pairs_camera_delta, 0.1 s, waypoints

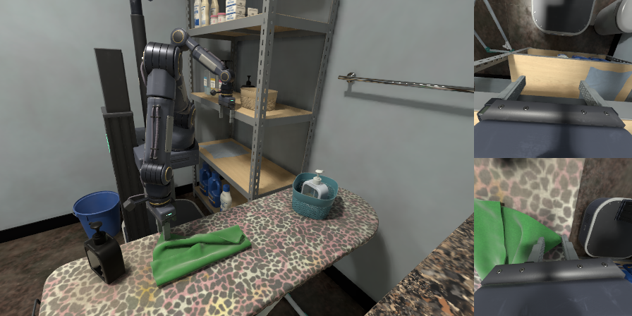R -243 246 737, -4 91 41, -66 -33 67, 34. L -61 -226 1255, -5 91 41, -53 -37 77, 110. Camera 1197, 4 -91 -41

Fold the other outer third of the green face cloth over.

R: position x=-1 y=+7 z=+4 rotation rx=+0.3 ry=-0.6 rz=+0.2 | L: position x=+0 y=+0 z=+1
